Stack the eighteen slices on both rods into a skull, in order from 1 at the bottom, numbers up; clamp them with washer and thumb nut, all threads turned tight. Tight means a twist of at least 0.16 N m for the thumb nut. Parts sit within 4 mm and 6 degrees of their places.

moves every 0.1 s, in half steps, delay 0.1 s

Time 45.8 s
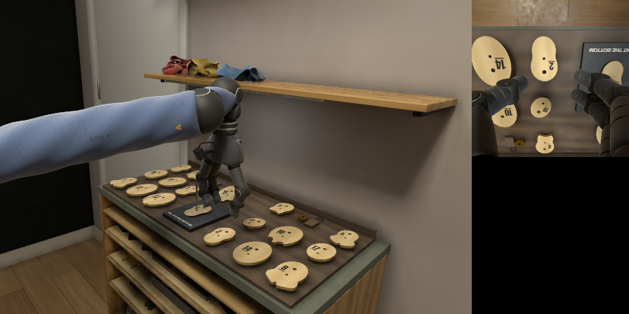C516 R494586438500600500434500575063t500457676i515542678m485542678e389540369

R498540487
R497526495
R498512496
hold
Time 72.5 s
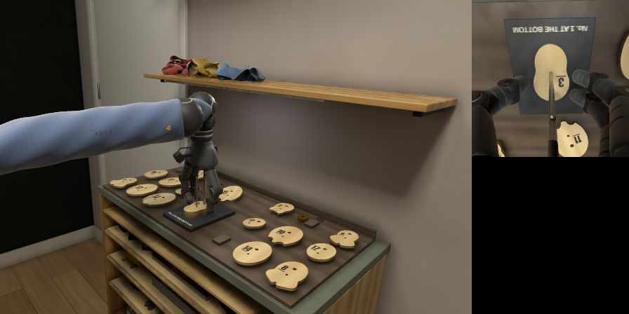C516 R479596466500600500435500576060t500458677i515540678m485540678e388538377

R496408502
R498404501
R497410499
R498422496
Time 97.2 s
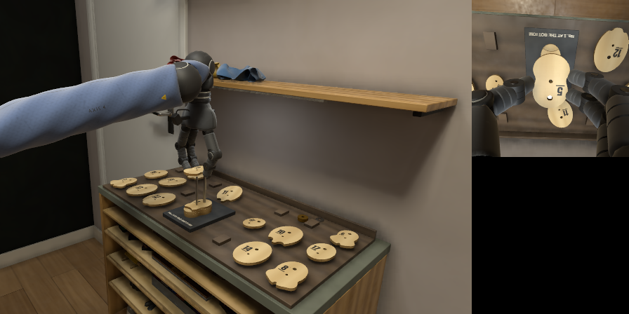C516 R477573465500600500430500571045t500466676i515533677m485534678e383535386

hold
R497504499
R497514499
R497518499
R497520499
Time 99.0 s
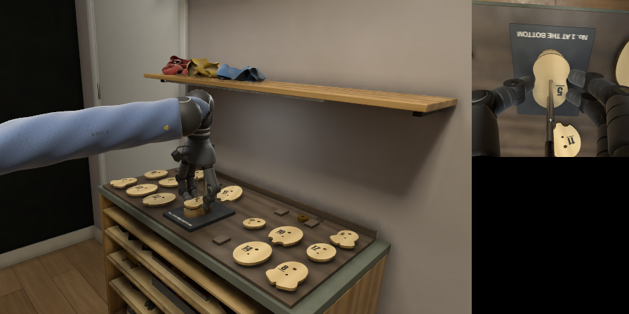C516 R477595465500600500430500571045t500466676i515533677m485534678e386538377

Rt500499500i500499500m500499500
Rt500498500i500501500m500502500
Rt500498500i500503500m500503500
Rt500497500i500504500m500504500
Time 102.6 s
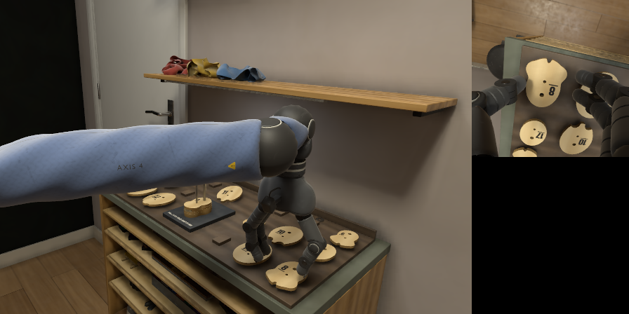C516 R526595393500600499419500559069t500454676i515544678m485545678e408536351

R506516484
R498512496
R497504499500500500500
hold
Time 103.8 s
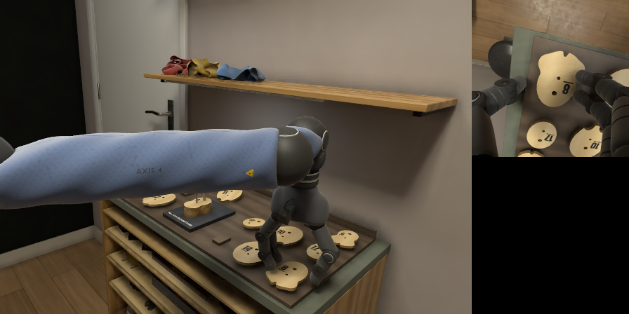C516 R533598395500600500418500558069t500454676i515544678m485545678e415536351

B543488500
B547487500
B548487500
B548487500
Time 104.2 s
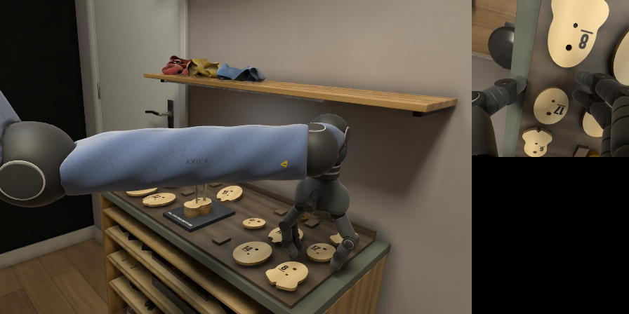C516 R547599409500600500418500558069t500454676i515544678m485545678e428536364

B548488500
R495494498 B546488500
B541489500
B535490500
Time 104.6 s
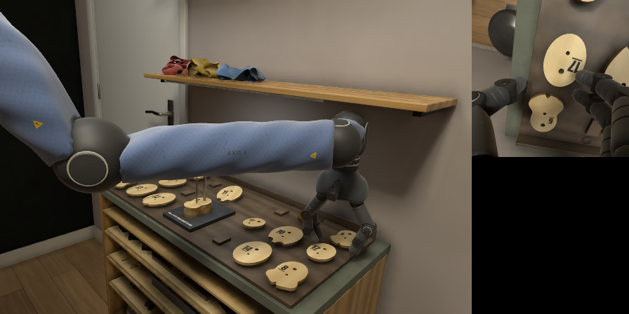C516 R562599423500600500418500558069t500454676i515544678m485545678e442536378

B529492500
B521495500
B513497500
hold
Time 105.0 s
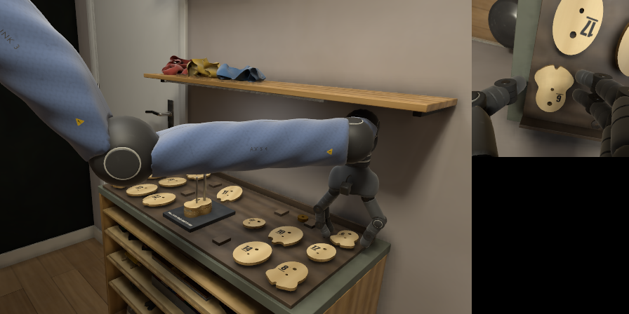C516 R570599431500600500418500558069t500454676i515544678m485545678e451536388

hold
hold
hold
hold
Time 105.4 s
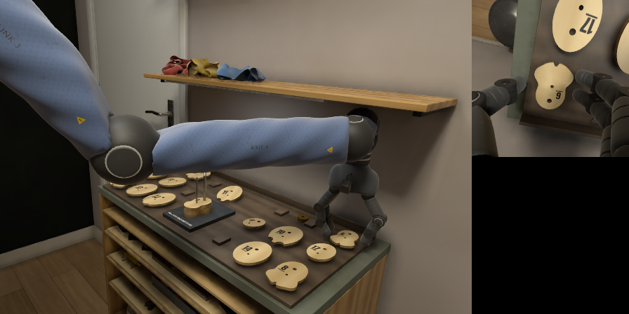C516 R570598431500600500418500558069t500454676i515544678m485545678e452536389

R494502501
R489504501500502500500
R489508501
R496508500500502500500
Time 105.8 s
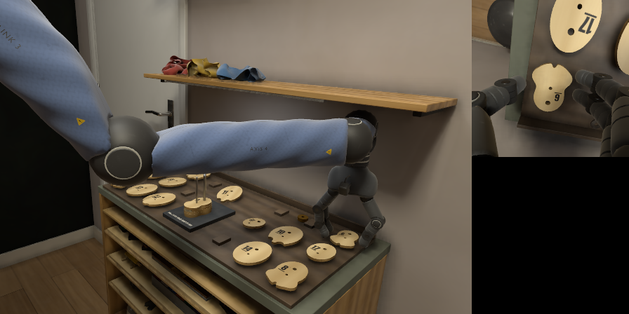C516 R569600432500600500419500558069t500454676i515544678m485545678e452537388

R497508499
R497506499
R497502499
hold
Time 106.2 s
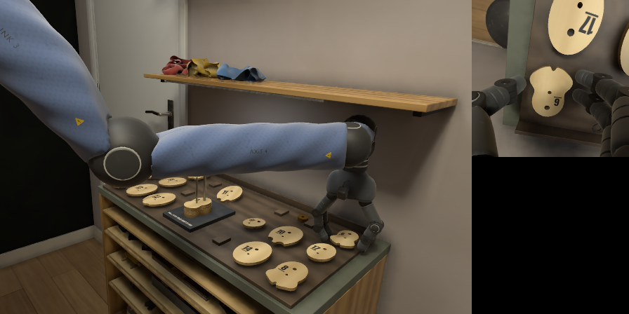C516 R569602432500600499419500559069t500454676i515544678m485545678e452537387

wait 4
R498494501
hold
hold
hold
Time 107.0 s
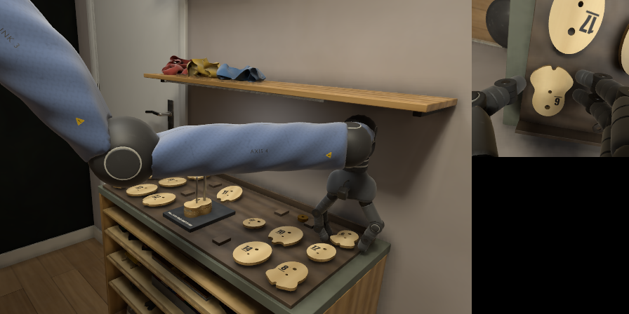C516 R569602432500600500419500559069t500454676i515544678m485545678e452537387

R496496500t500505500i500495501m500495500
hold
R496496500t500505500m500495500
Rt500505500i500495500m500495500
Rt500505500i500494500m500495500
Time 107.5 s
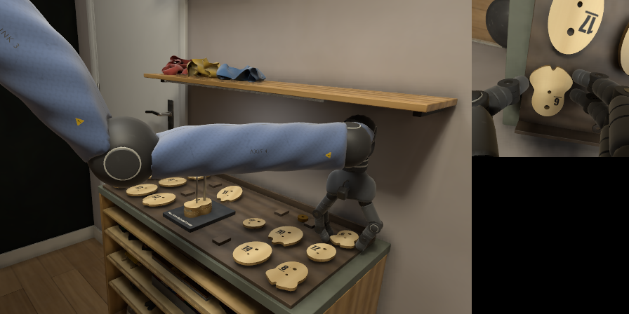C516 R569602432500600500419500559060t500458677i515540678m485541678e452537387

Rt500505500m500495500
Rt500505500i500494500m500495500
Rt500502499i500498499m500498499
R497494499t500507498i500494498m500495498
R497486499t500513497i500490498m500491498
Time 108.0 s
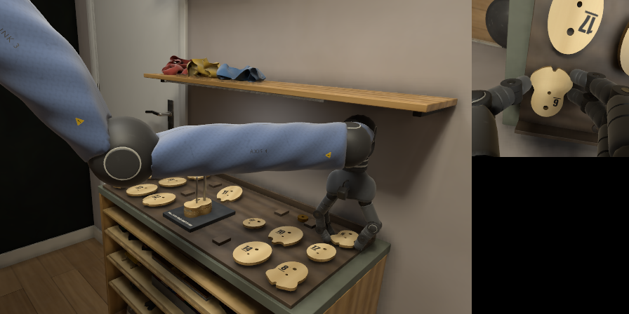C516 R569602432500600500419500559053t500461677i515537679m485537678e452537387

R496476500t500515497i500489498m500490498
R496476500m500490498
R496482500i500489498m500489498
R497488499
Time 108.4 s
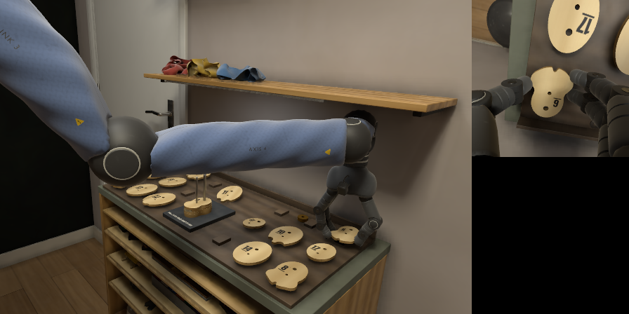C516 R569599432500600500419500559050t500463676i515536678m485536678e451537389

hold
hold
hold
B497501500
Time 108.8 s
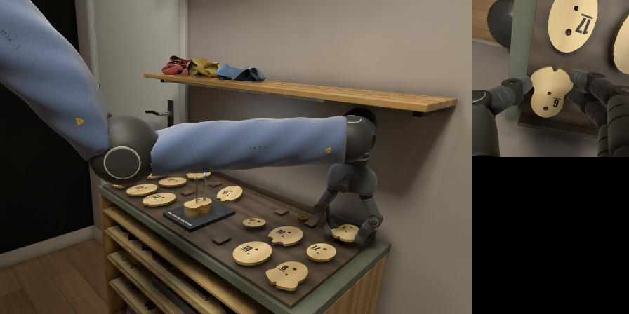C516 R569598432500600500419500559050t500463676i515536678m485536678e451537389

B489503500
B476507500
B463511500
B453514500
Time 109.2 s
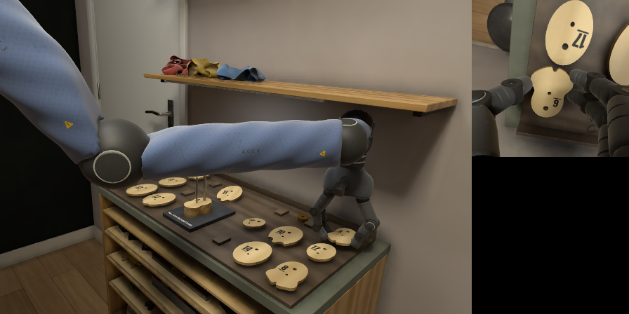C516 R566599429500600499419500559050t500463676i515536678m485536678e447537386

B445515500
B441517500
B439518500
B441517500
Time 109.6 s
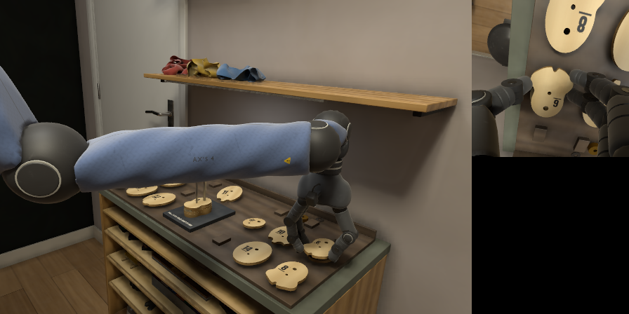C516 R545598409500600500419500559050t500463676i515536678m485536678e430537370

B446516500
B453514500
B463511500
B475507500
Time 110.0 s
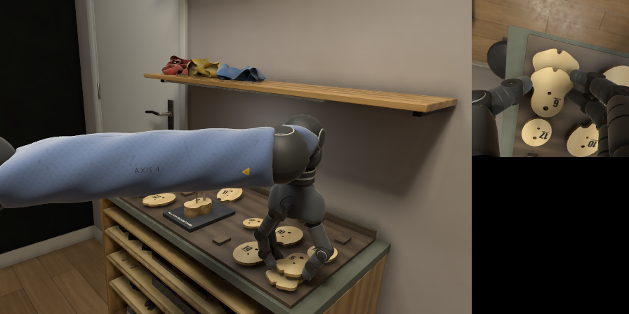C516 R530598396500600500419500559050t500463676i515536678m485536678e414537353

hold
hold
hold
hold
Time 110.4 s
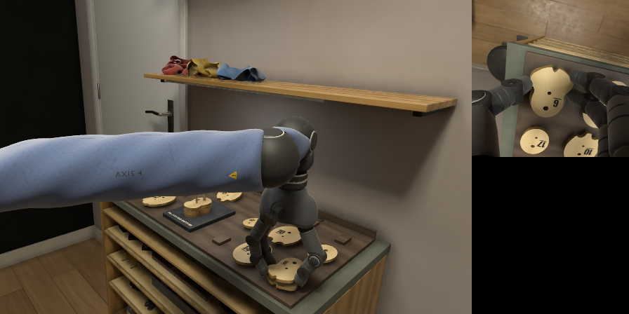C516 R526599391500600500419500559050t500463676i515536678m485536678e409536348

hold
hold
hold
hold
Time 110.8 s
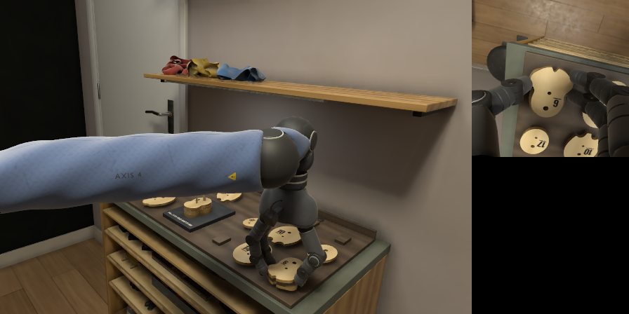C516 R526598391500600500419500559050t500463676i515536678m485536678e408537349

hold
R488488512
R477476526
R465464548
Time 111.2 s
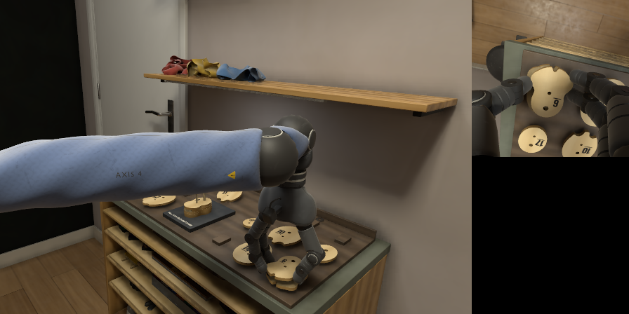C516 R524597393500600500419500559050t500463676i515536678m485536678e408537350

R458456560
R450452572
R448450578
R447450579
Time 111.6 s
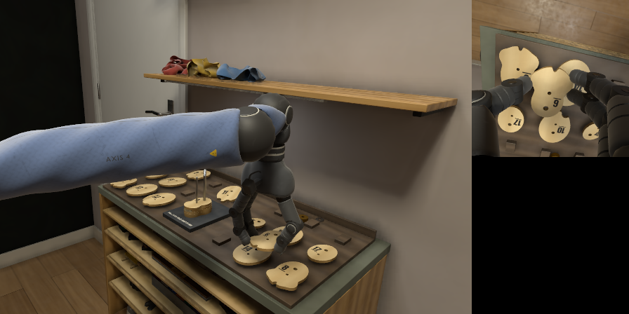C516 R517590404500600500419500559050t500463676i515536678m485536678e402538359

R447450579
R447448579
R447446579
R445448579
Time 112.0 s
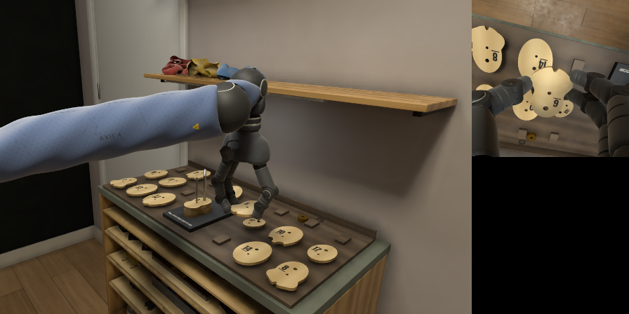C516 R505579424500600499419501559050t500463676i515536678m485536678e395538370

R445450579501502502500
R443458576
R440466573
R438474569
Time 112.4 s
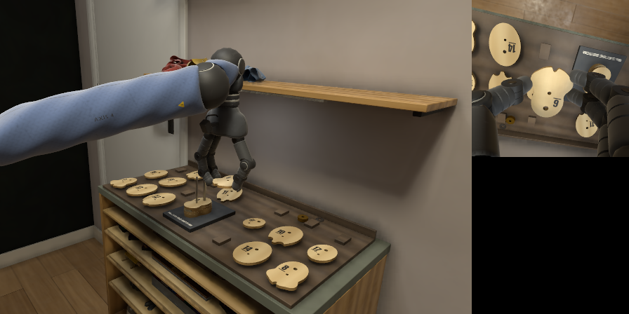C516 R493570441500600499420500560050t500463676i515536678m485536678e388536380

R436484566
R440490560
R442496554
R450498544
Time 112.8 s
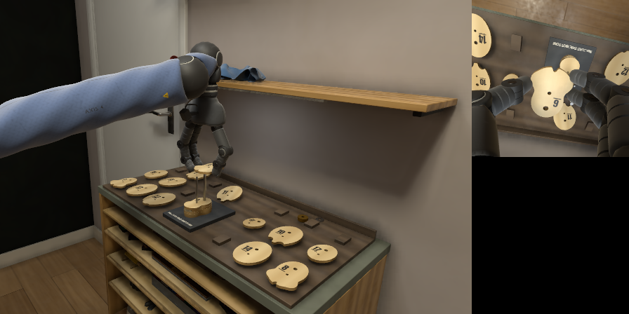C516 R482567453500600499420500559050t500463676i515536678m485536678e382535386

R459502535
R476506520
R488510508
hold
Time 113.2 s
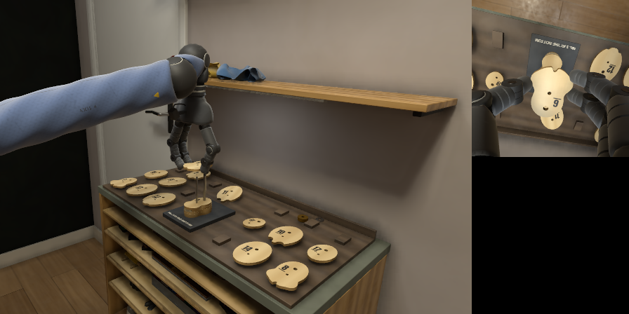C516 R474569461500600499420500560050t500463676i515536678m485536678e378536388

hold
R497496499
hold
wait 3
R498496496
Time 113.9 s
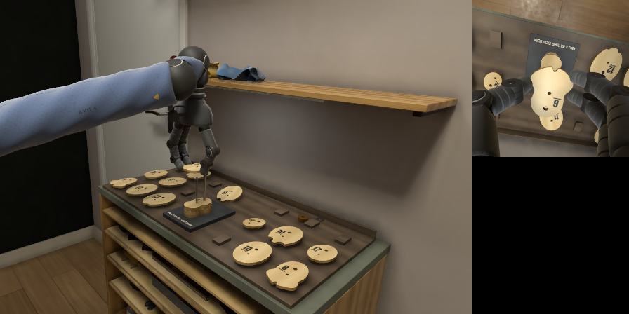C516 R474570461500600499420500559050t500463676i515536678m485536678e378536388

hold
hold
hold
R496498500
R494500501
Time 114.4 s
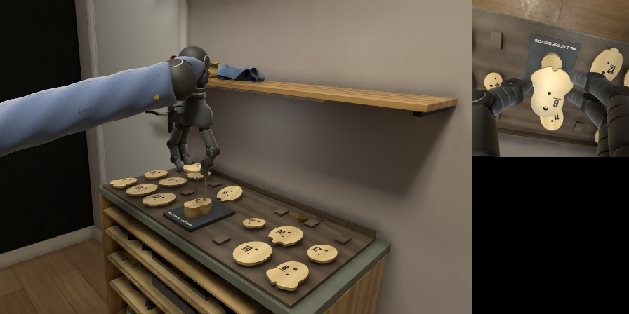C516 R474570461500600499420500560050t500463676i515536678m485536678e378536388

R494502501
R496504500
R497506499
R497508499
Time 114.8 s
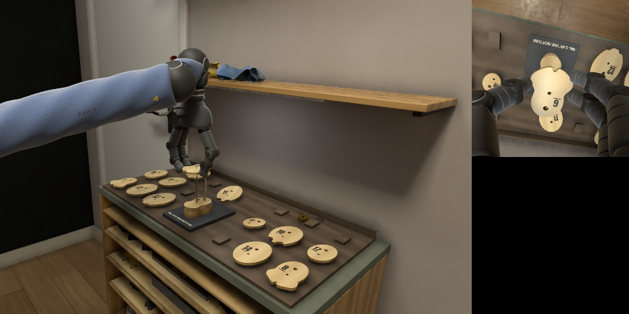C516 R474571461500600499420500559050t500463676i515536678m485536678e377537387

R497504499
R497500499
hold
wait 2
R497504499
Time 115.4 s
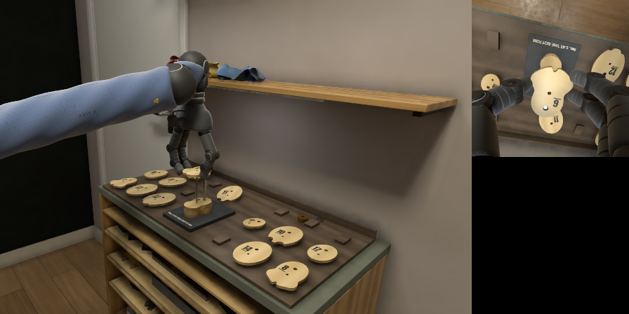C516 R474573461500600499420500559050t500463676i515536678m485536678e378537387

R497512499
R497518499
R497520499
R496528500
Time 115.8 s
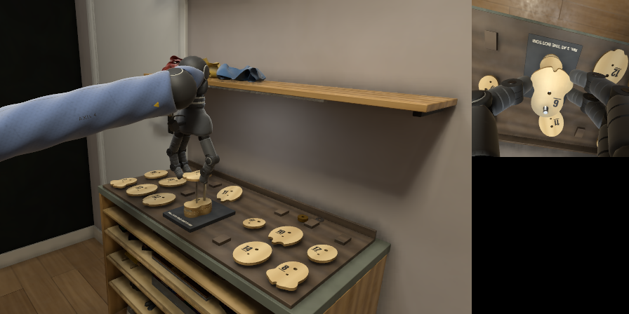C516 R474576461500600499420500560050t500463676i515536678m485536678e378538385

R496538500
R498548501
R497552499
R497548499
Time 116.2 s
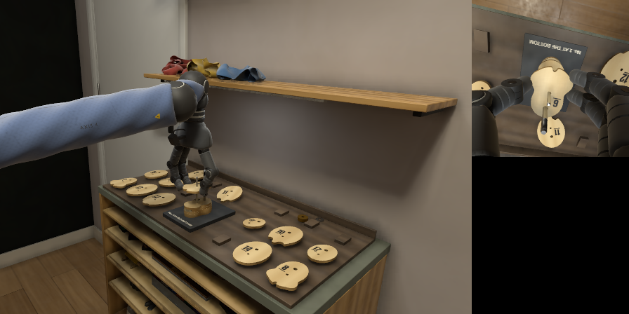C516 R474584461500600499420500560050t500463676i515535678m485536678e379539382

R497540499
R497526499
R497516499
hold
